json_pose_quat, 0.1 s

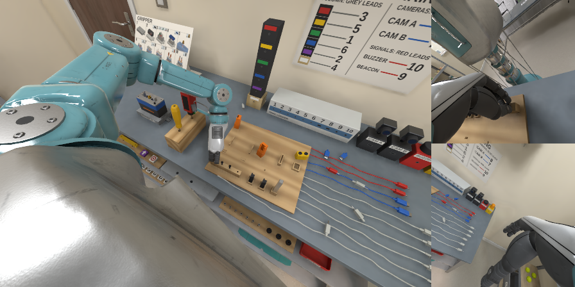R 369 -449 405, 0 0 -100, 100 0 0, 96, tips 15 -12 123, 21 106 124, 4 106 125. L 333 293 54, 0 0 -100, 70 71 0, 2, tips 15 -39 124, 24 -56 126, 7 -56 125. Base. Head 45 52. Camera 98 53 568, 43 43 -79, 71 -71 0
{"right": {"position": [0.369, -0.449, 0.405], "rotation": [0.000, -0.707, -0.707, 0.000], "gripper": 0.096, "thumb": [0.015, -0.012, 0.123], "index": [0.021, 0.106, 0.124], "middle": [0.004, 0.106, 0.125]}, "left": {"position": [0.333, 0.293, 0.054], "rotation": [0.001, -0.380, -0.925, 0.002], "gripper": 0.002, "thumb": [0.015, -0.039, 0.124], "index": [0.024, -0.056, 0.126], "middle": [0.007, -0.056, 0.125]}, "base": [0.000, 0.000, 0.000], "head": [0.785, 0.912]}

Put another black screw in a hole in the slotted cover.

{"left": {"position": [0.333, 0.293, 0.061], "gripper": 0.000, "thumb": [0.015, -0.041, 0.125], "index": [0.024, -0.055, 0.125], "middle": [0.007, -0.055, 0.125]}}
